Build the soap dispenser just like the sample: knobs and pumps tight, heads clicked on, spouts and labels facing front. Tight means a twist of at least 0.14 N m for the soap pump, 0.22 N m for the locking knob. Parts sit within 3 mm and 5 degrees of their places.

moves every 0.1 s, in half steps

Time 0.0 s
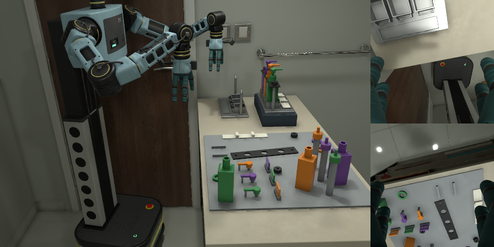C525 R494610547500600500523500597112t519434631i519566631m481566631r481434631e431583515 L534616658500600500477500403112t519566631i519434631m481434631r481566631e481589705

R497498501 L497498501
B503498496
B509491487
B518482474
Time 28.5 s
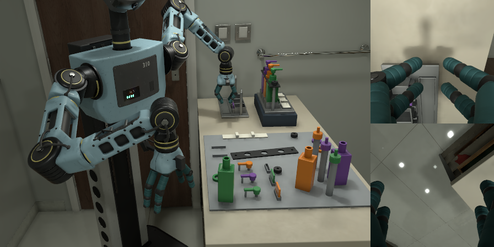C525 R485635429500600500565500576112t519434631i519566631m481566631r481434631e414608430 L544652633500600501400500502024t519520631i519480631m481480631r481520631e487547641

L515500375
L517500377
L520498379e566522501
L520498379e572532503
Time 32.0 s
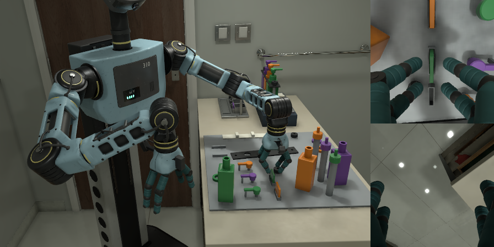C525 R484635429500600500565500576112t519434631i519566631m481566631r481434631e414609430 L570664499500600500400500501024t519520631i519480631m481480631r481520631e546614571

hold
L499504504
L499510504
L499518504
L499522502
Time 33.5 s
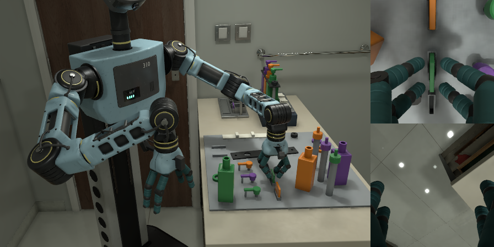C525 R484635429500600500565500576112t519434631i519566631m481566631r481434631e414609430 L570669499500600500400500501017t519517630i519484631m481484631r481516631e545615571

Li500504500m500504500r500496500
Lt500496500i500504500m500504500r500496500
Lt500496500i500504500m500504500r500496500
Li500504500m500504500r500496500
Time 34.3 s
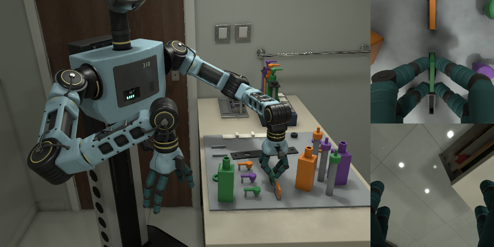C525 R484635429500600500565500576112t519434631i519566631m481566631r481434631e414609430 L570669499500600500400500501003t519510631i519490632m481490631r481510631e545615571

Lt500491495i500517491m500517491r500483491
Lt500486492i500523486m500524486r500476487
Li500521488m500522488r500478488
hold
hold
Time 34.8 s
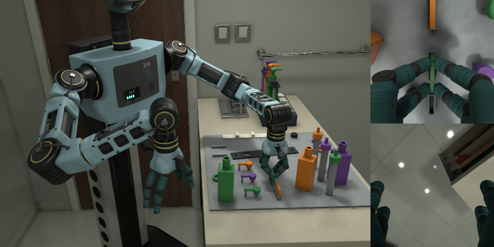C525 R484635429500600500565500576112t519434631i519566631m481566631r481434631e414609430 L570669499500600500400500501000t519508630i519492630m481492630r481508630e545615571

L497486501t500488494
L496472500e506486500
L497450503
L496436511
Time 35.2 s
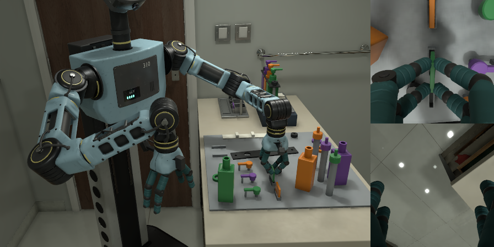C525 R485635429500600500565500576112t519434631i519566631m481566631r481434631e414609430 L570664499500600500400500501000t519509630i519492630m481492630r481508630e546614572

L490436537
L483444564
L478462594
L475478611
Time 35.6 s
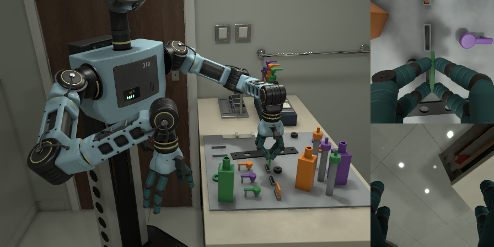C525 R484635429500600500565500576112t519434631i519566631m481566631r481434631e414609430 L567655510500600499400500501000t519509630i519492630m481492630r481508630e548612581

L474490619
L473492621
L475494621
L475494621
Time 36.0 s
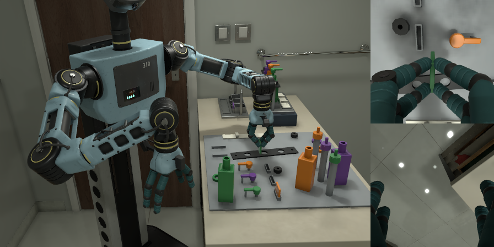C525 R485635429500600500565500576112t519434631i519566631m481566631r481434631e414609430 L564654527501600499400501501000t519509630i519492630m481492630r481508630e547609602

L474496619e471436616
L472494618
L473494616
L474494619
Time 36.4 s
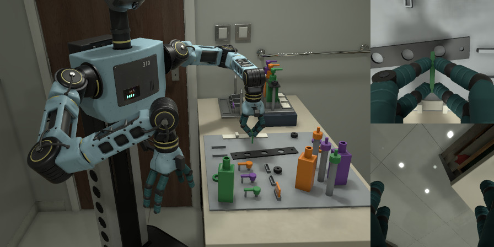C525 R485635429500600500565500576112t519434631i519566631m481566631r481434631e414608430 L560653547501600499400501501000t519509630i519492630m481492630r481508630e541596621

L476494620
L475494623e428358573
L473494623e420362556
L472494620
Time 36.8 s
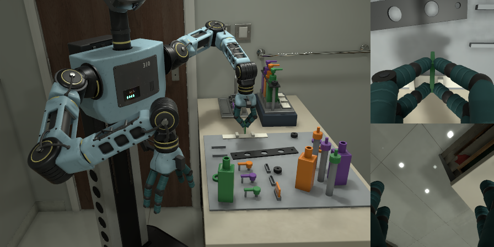C525 R485635429500600500565500576112t519434631i519566631m481566631r481434631e414609430 L556652569500600500400500502000t519508630i519492630m481492630r481508630e530573635

L473494616
L476494615
L476494613
L475494613
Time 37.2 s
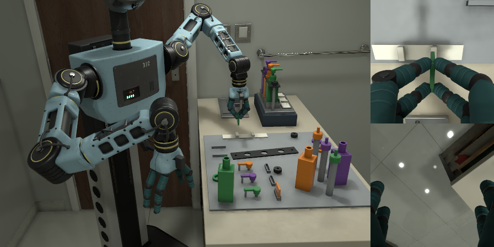C525 R485635429500600500565500576112t519434631i519566631m481566631r481434631e414608430 L552652589500600500400500502000t519508630i519492630m481492630r481508630e514556639

L474496614
L471494616
L473494616
L475492617
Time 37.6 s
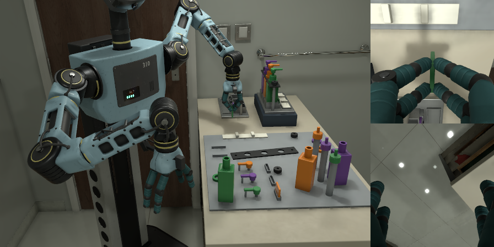C525 R485635429500600500565500576112t519434631i519566631m481566631r481434631e414608430 L548651606500600499400500502000t519508630i519492630m481492630r481508630e500547640

L479494619
L481496619
L483496618
L485498619
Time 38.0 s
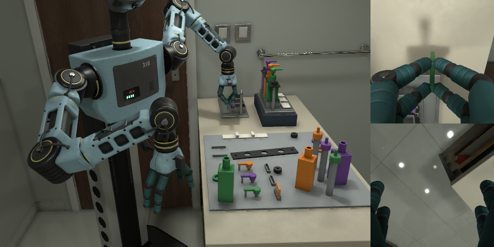C525 R485635429500600500565500576112t519434631i519566631m481566631r481434631e414608430 L545650628500600499400500501000t519508630i519492630m481492630r481508630e489545640

L488500618e473504502
L488502618e489500500
L491502619502502501500e494508504
L493502620e495520513
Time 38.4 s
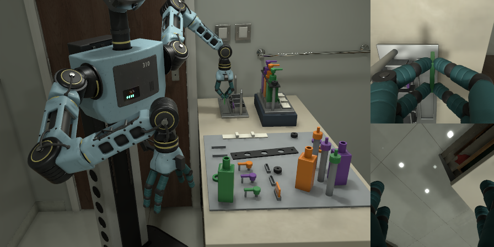C525 R485635429500600500565500576112t519434631i519566631m481566631r481434631e414609430 L543651648500600499400500502000t519508630i519492630m481492630r481508630e485546641

L497504621
L499506620
L500506618
L501504617
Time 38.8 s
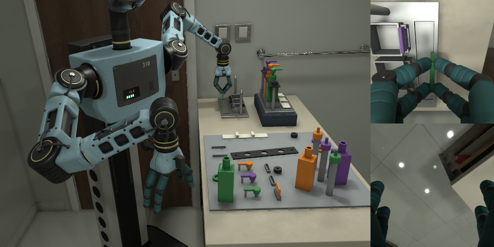C525 R485635429500600500565500576112t519434631i519566631m481566631r481434631e414608430 L543652668499600499400500502000t519508630i519492630m481492630r481508630e485553645

L502502615
L504502614i500521488m500521489r500479489
L521512605
L541522592
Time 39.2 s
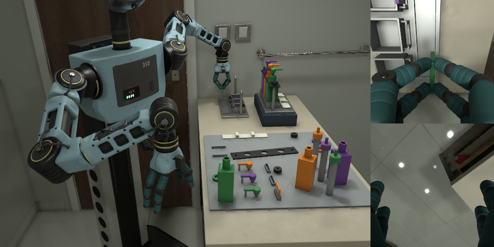C525 R484635429500600500565500576112t519434631i519566631m481566631r481434631e414608430 L545653687499600499400499502000t519508630i519492630m481492630r481508630e488562648

L560530560
L567534533
L554534511
L534530501
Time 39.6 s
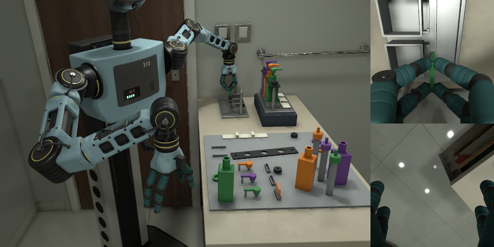C525 R485635429500600500565500576112t519434631i519566631m481566631r481434631e414608430 L554659694499600499400499502000t519508630i519492630m481492630r481508630e500573649

L516520498
hold
hold
hold
hold
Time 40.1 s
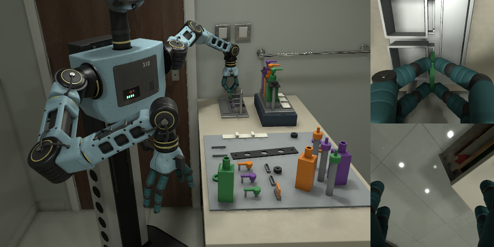C525 R485635429500600500565500576112t519434631i519566631m481566631r481434631e414608430 L556661693499600500400499502000t519508630i519492630m481492630r481508630e502575649

hold
hold
L497498497
L495496496
hold
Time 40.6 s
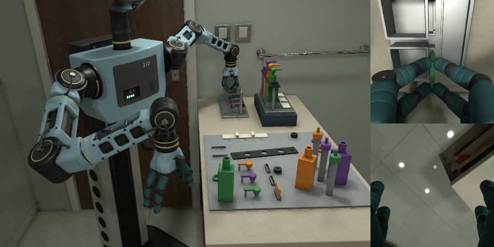C525 R485635429500600500565500576112t519434631i519566631m481566631r481434631e414608430 L556661693499600500400499502000t519508630i519492630m481492630r481508630e502574649

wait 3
L498500499
L501500498
L503498499500498500500
L503498499
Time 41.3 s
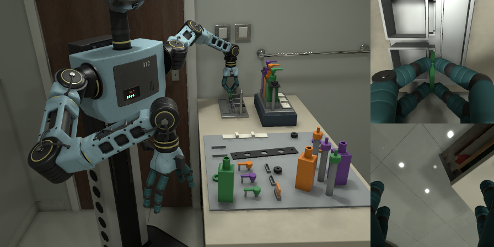C525 R485635429500600500565500576112t519434631i519566631m481566631r481434631e414608430 L557661693499600500400499502000t519508630i519492630m481492630r481508630e502574649

hold
L498498499501498498500
L498500499
hold
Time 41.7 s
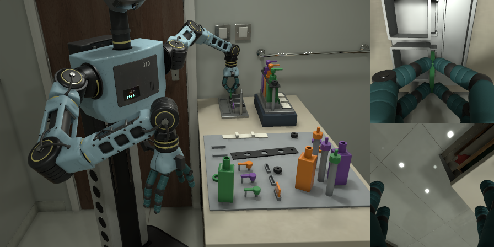C525 R485635429500600500565500576112t519434631i519566631m481566631r481434631e414608430 L557661693500600500400500501000t519508630i519492630m481492630r481508630e502574649

L496502499
L498504499
L498506499
L498508499
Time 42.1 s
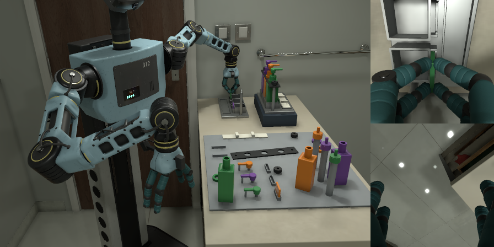C525 R485635429500600500565500576112t519434631i519566631m481566631r481434631e414608430 L557662693500600500400500501000t519508630i519492630m481492630r481508630e503575649

L498510499
L498512499
L498498499
hold
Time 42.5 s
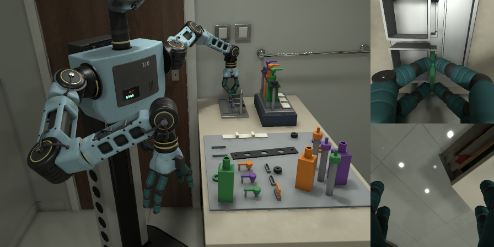C525 R484635429500600500565500576112t519434631i519566631m481566631r481434631e414608430 L557662693500600500400500501000t519508629i519493630m481492630r481508630e503575649

hold
hold
hold
hold
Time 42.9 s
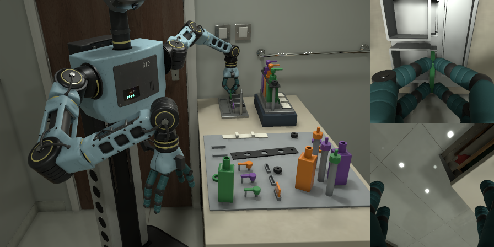C525 R485635429500600500565500576112t519434631i519566631m481566631r481434631e414608430 L557662693500600500400500501000t519508629i519493630m481492630r481508630e503575649

hold
L497500501
hold
L497500501
hold
L499500502
hold
L497500501
hold
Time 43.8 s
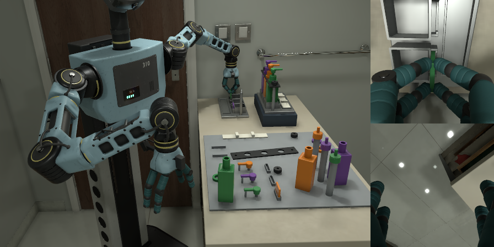C525 R485635429500600500565500576112t519434631i519566631m481566631r481434631e414608430 L557662693500600500400500501000t519508629i519493630m481492630r481508630e503575649

hold
hold
L497502501
hold
L497500501
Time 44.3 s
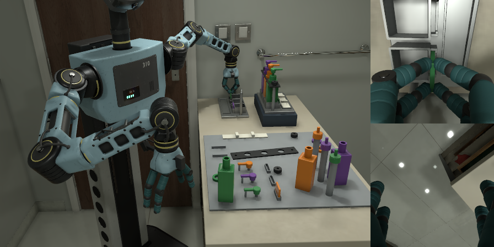C525 R485635429500600500565500576112t519434631i519566631m481566631r481434631e414608430 L557662693500600500400500501000t519508629i519493630m481492630r481508630e503575649

hold
hold
hold
L498500499
